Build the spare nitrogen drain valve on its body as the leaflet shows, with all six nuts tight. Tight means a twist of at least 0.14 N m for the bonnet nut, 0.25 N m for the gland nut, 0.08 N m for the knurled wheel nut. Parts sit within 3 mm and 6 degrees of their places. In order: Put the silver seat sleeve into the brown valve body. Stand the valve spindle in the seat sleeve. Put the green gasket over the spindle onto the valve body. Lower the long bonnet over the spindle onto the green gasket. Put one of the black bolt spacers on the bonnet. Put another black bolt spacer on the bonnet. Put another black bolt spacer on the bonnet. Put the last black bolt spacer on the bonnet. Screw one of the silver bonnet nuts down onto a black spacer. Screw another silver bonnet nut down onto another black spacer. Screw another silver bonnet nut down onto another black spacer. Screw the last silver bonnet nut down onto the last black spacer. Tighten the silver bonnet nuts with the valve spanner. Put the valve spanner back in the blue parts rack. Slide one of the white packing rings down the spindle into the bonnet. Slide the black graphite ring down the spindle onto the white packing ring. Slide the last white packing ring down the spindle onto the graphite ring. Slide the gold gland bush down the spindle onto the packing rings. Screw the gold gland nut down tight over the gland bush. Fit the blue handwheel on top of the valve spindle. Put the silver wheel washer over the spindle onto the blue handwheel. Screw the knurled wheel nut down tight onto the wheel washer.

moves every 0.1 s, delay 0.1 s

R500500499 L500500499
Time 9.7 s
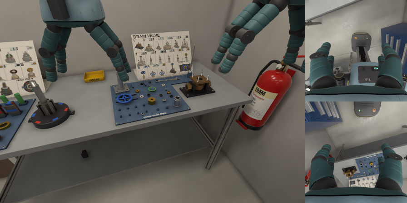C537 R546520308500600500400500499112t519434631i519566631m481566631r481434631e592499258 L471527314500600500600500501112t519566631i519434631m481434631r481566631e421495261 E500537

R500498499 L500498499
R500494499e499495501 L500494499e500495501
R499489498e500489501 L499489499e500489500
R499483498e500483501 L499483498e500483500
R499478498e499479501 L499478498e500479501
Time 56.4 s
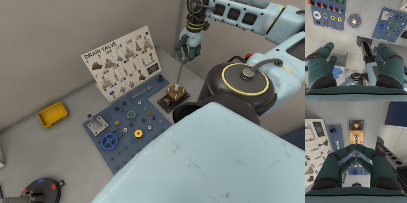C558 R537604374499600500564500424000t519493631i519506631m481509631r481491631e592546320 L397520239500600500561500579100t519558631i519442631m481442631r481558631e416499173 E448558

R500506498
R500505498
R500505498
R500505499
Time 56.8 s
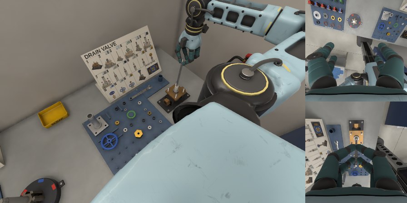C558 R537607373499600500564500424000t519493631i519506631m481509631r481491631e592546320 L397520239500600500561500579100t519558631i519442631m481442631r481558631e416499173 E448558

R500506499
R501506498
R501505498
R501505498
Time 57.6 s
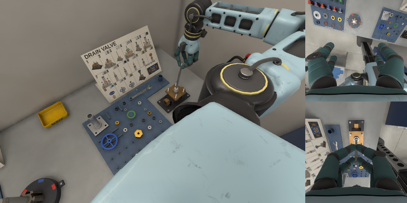C558 R537612373499600500564500424000t519493631i519506631m481509631r481491631e591546320 L397520239500600500561500579100t519558631i519442631m481442631r481558631e416499173 E448558

R500505499
R500505499
R500505498
R500505498
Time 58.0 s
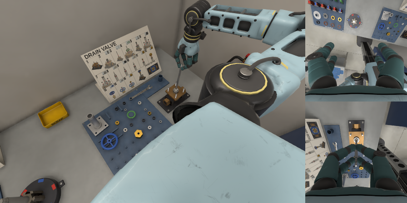C558 R537614374499600500564500424000t519493631i519506631m481509631r481491631e591546321 L397520239500600500561500579100t519558631i519442631m481442631r481558631e416499173 E448558

R500505498
R501506498
R501505498e500505501
R500503498e499505501
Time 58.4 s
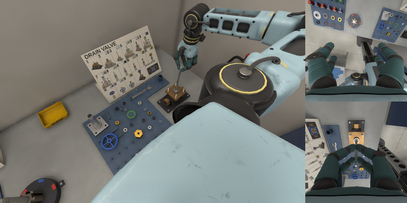C558 R537617374499600500564500424000t519493631i519506631m481509631r481491631e591546321 L397520239500600500561500579100t519558631i519442631m481442631r481558631e416499173 E448558

Re499503501
hold
hold
hold
Rt500501500i500497499m500492497r500508497
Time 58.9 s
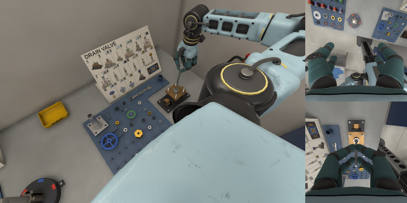C558 R537617374499600500564500424000t519493631i519506631m481509631r481490631e591547321 L397520239500600500561500579100t519558631i519442631m481442631r481558631e416499173 E448558

Ri500499500m500498499r500502499
R501499499t500498500i500502500m500502500r500498500
Rt500496500i500504500m500504500r500496500
Rt500492500i500508500m500507500r500493500
Rt500481500i500519500m500519500r500481500
Rt500472500i500530500m500529500r500471500
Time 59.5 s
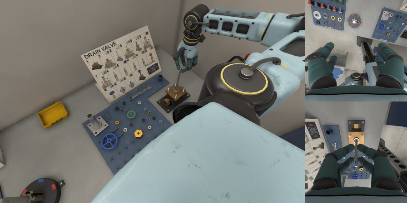C558 R537617374499600500564500424013t519484631i519514631m481517631r481483631e591547321 L397520239500600500561500579100t519558631i519442631m481442631r481558631e416499173 E448558

Rt500475500i500526500m500524500r500476500
hold
hold
Ri500504500
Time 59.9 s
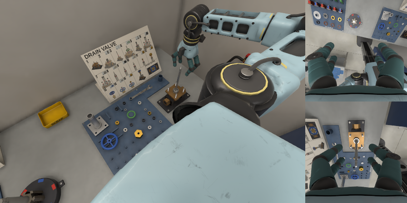C558 R537617374499600500564500424062t519460631i519539631m481539631r481460631e591547321 L397520239500600500561500579100t519558631i519442631m481442631r481558631e416499173 E448558

Rr500499500
hold
R500498498
R500497498
R500496498
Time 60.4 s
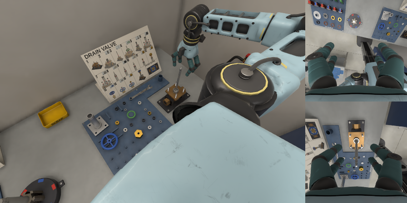C558 R537617374499600500564500424064t519460631i519540631m481540631r481460631e591547321 L397520239500600500561500579100t519558631i519442631m481442631r481558631e416499173 E448558

R500493499
R500486499
R499480498
R497476497
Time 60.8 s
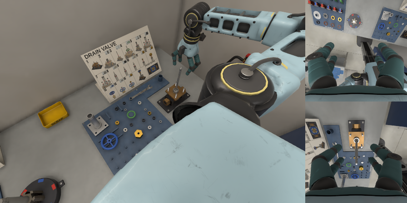C558 R537614374499600500564500424064t519460631i519540631m481540631r481460631e591546320 L397520239500600500561500579100t519558631i519442631m481442631r481558631e416499173 E448558

R491476495
R481478493
R470484490
R462494488499499501500
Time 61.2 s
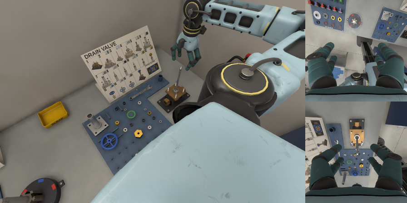C558 R532606372499600500564501424065t519460631i519540631m481540631r481460631e590546323 L397520239500600500561500579100t519558631i519442631m481442631r481558631e416499173 E448558

R458506486497497502500
R455520485495493505500
R454533484492489508500
R454544483489485512500
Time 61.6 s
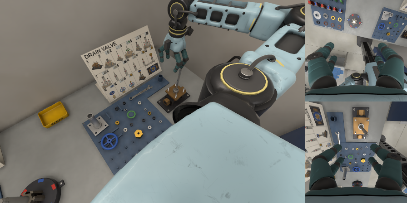C558 R517609368496600496568499427065t519460631i519540631m481540631r481460631e583547331 L397520239500600500561500579100t519558631i519442631m481442631r481558631e417499173 E448558

R455551482486483513500
R455555482484481514500
R456556481483480513500
R457557481482479513500
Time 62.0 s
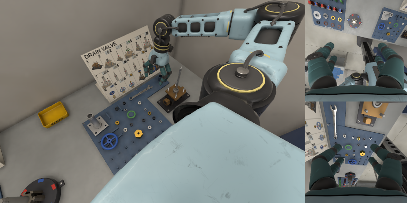C558 R500627361485596476583498444065t519460631i519541631m481540631r481460631e570550341 L397520239500600500561500579100t519558631i519442631m481442631r481558631e416499173 E448558

R458557480482479512500e440523527
R459557479482480510500e433530521
R461554480484482508500e430536513
R464550480486485506500
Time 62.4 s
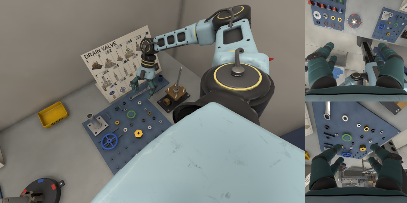C558 R485647354483585449594499467065t519460631i519540631m481540631r481460631e547560349 L397520239500600500561500579100t519558631i519442631m481442631r481558631e417499172 E448558

R468544481489488505500
R475537483492491503500
R481530485495494502500
R487522488
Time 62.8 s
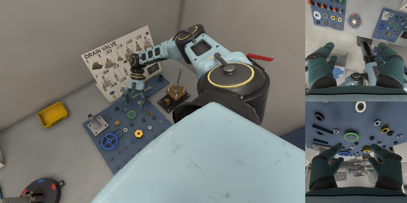C558 R475662347488575435598500481065t519460631i519540631m481540631r481460631e529574347 L397520239500600500561500579100t519558631i519442631m481442631r481558631e417499172 E448558

R493515491500499501500
R496509495
R499504497
hold
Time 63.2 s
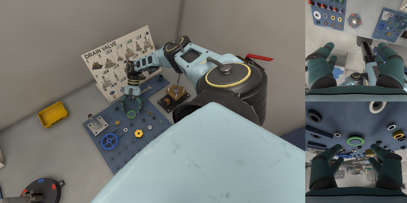C558 R472668344488574434599500483065t519460631i519540631m481540631r481460631e525577345 L397520239500600500561500579100t519558631i519442631m481442631r481558631e417499172 E448558

R500500498500500500500
hold
hold
R501499499
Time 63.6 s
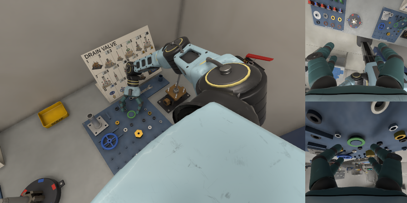C558 R471668344488574434599500483065t519460631i519540631m481540631r481460631e525577345 L397520239500600500561500579100t519558631i519442631m481442631r481558631e417499172 E448558

hold
hold
R502499500
hold
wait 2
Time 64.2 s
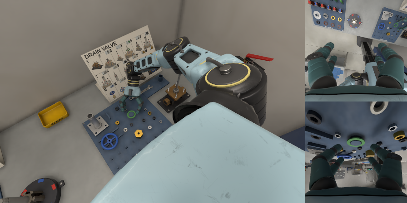C558 R472668344488574434599500483065t519460631i519540631m481540631r481460631e525577345 L397520239500600500561500579100t519558631i519442631m481442631r481558631e417499172 E448558

R500506493
R499512488
R498515485
R499513488
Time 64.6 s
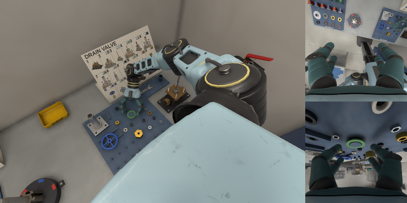C558 R471671341489574434599500483065t519460631i519540631m481540631r481460631e524579344 L397520239500600500561500579100t519558631i519442631m481442631r481558631e417499172 E448558

R499508492
hold
hold
R501499499
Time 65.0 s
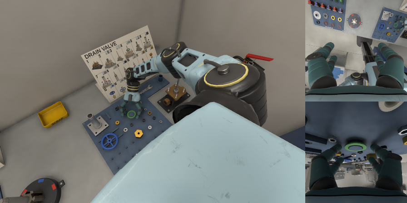C558 R471674340488574434599500483065t519460631i519540631m481540631r481460631e523580343 L397520239500600500561500579100t519558631i519442631m481442631r481558631e417499173 E448558

hold
hold
Rt500506500i500495500m500495500r500506500
Rt500510500i500490500r500510500
Rt500506500m500495500r500506500
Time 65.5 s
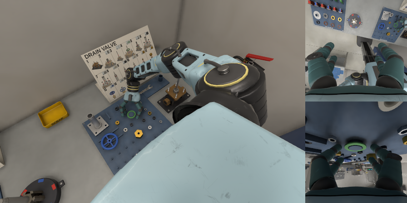C558 R471673340488574434599500483061t519462631i519539631m481539631r481461631e523580343 L397520239500600500561500579100t519558631i519442631m481442631r481558631e417499172 E448558

Rt500505500i500495500m500495500r500505500
Rt500503500i500496500m500495500r500504500
Rm500495500
Rt500502499i500495499
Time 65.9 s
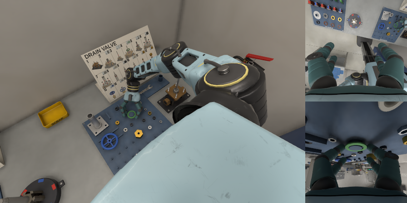C558 R471673340488574434599500483048t519468631i519532632m481533631r481468631e523580343 L397520239500600500561500579100t519558631i519442631m481442631r481558631e417499172 E448558

Rt500502499r500502499
Rt500504499i500494499m500498500r500503499
hold
hold
R501490499
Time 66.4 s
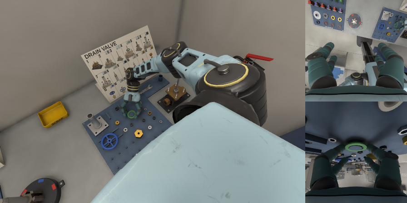C558 R471673340488574434599500483046t519469631i519531631m481530631r481472630e523580343 L397520239500600500561500579100t519558631i519442631m481442631r481558631e417499172 E448558

R501479499
R504465501
R508457503500501500500
R514454506500502500500
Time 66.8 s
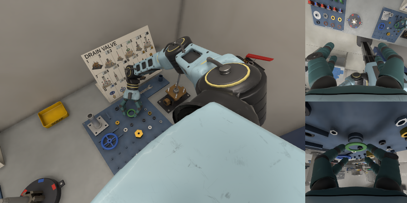C558 R472666340488575435599500483046t519469631i519531631m481530631r481472630e530573347 L397520239500600500561500579100t519558631i519442631m481442631r481558631e417499172 E448558

R519455508499504500500
R525457511499506500500
R528459513499507500500
R531461514499508500500
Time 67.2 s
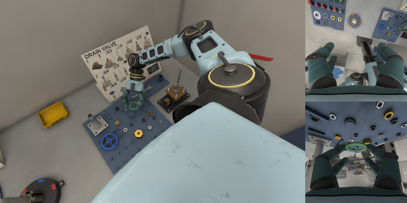C558 R478650344484575436597501477046t519469631i519531631m481530631r481472630e545563349 L397520239500600500561500579100t519558631i519442631m481442631r481558631e417499172 E448558

R532462515499509500500
R533463515499509500500
R533463515499509500500
R532463515499509500500
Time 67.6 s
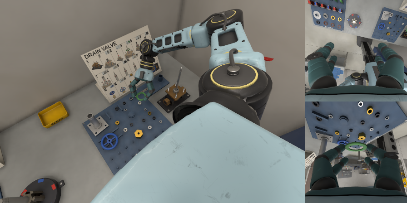C558 R489637349477575438594501466046t519469631i519531631m481530631r481472630e559556347 L397520239500600500561500579100t519558631i519442631m481442631r481558631e417499172 E448558

R532462514499510500500
R532462514499510500500
R532462513499510500500
R532462513499509500500
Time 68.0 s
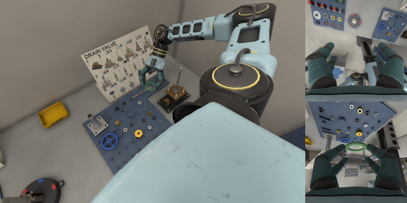C558 R500623355469575441589501455046t519469631i519531631m481530631r481472630e571550341 L397520239500600500561500579100t519558631i519442631m481442631r481558631e417499173 E448558

R532462513499509500500
R533462513499509500500e523494481 Le500500500
R534464514499509499500
R536468514499508500500
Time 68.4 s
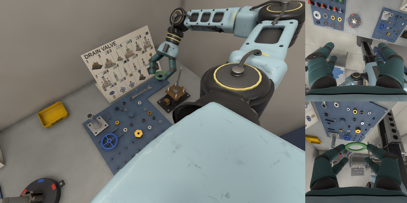C558 R511610360463575445583501445046t519469631i519531631m481530631r481472630e581547333 L397520239500600500561500579100t519558631i519442631m481442631r481558631e416499173 E448558

R538473514499507500500
R539483514499506500500
R538493513500505500500
R532505510500503500500
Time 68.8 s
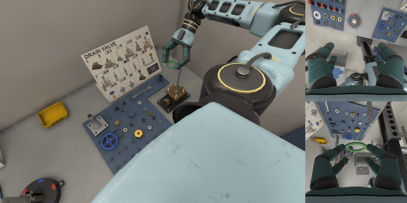C558 R524602366458574448578501437046t519469631i519531631m481530631r481472630e585546329 L397520239500600500561500579100t519558631i519442631m481442631r481558631e416499173 E448558

R524515507
R514525503
R506534500500500499500
R502541499
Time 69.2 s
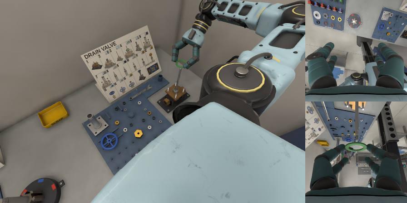C558 R532608369456574449577501436046t519469631i519531631m481530631r481472630e584546329 L397520239500600500561500579100t519558631i519442631m481442631r481558631e416499173 E448558

R501546499
R501548499
R501549498
R501549498
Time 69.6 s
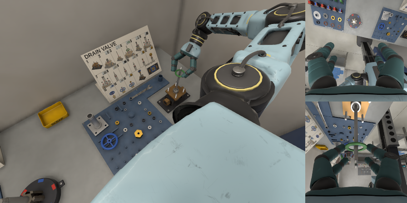C558 R532625369457574448577500436046t519469631i519531631m481530631r481472630e579548334 L397520239500600500561500579100t519558631i519442631m481442631r481558631e416499173 E448558

R501549498
R501545499
R500540499
R500530499
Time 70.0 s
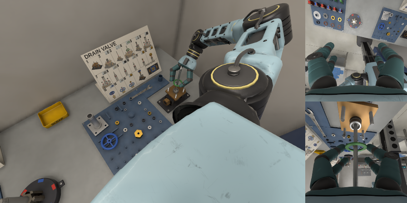C558 R532642369457574448577500436046t519469631i519531631m481530631r481472630e571553340 L397520239500600500561500579100t519558631i519442631m481442631r481558631e416499173 E448558

R500521498
R501512498
R501506498
hold
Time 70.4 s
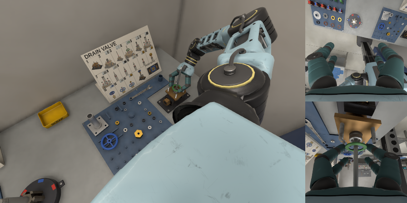C558 R532649368457574449577500436046t519469631i519531631m481530631r481472630e568556342 L397520239500600500561500579100t519558631i519442631m481442631r481558631e417499172 E448558

hold
hold
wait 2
R499499498
hold
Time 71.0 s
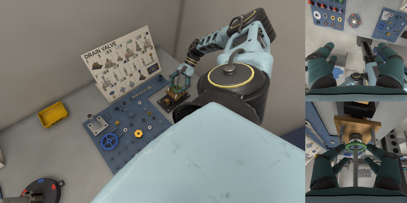C558 R532650368457574449577501436046t519469631i519531631m481530631r481472630e568556342 L397520239500600500561500579100t519558631i519442631m481442631r481558631e416499173 E448558

hold
hold
R499501498502500498500
R498503498504500496500
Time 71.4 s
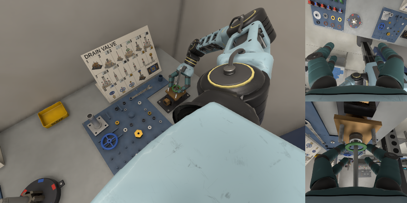C558 R532650368457575449577500436046t519469631i519531631m481530631r481472630e568556342 L397520239500600500561500579100t519558631i519442631m481442631r481558631e416499173 E448558

R498504498
R499504498
R500504498
R500503498
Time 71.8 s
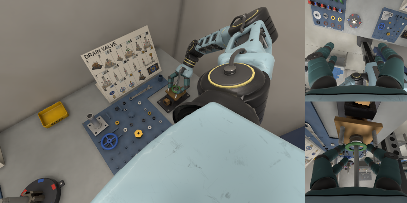C558 R532652368459578452577500436046t519469631i519531631m481530631r481472630e568555342 L397520239500600500561500579100t519558631i519442631m481442631r481558631e416499173 E448558

R500502498
hold
hold
hold
R501499500499504501500
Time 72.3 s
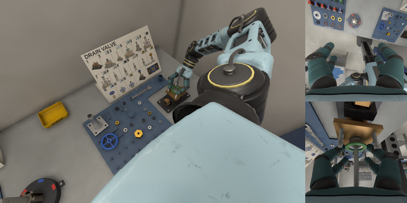C558 R531653368459577452577500436046t519469631i519531631m481530631r481472630e568556342 L397520239500600500561500579100t519558631i519442631m481442631r481558631e416499173 E448558

R502498501498509502500
R502499500498513503500
R502499500498514503500
R502500499497510504500
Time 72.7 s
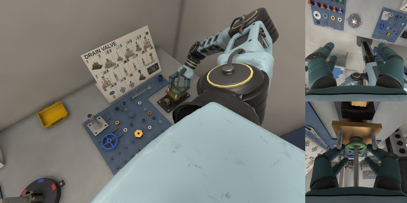C558 R532652369451575455568500426046t519469631i519531631m481530631r481474630e569555341 L397520239500600500561500579100t519558631i519442631m481442631r481558631e416499173 E448558

R502500500495505505500
R501501500495501505500
R500501500496500505500
R501501499496500505500
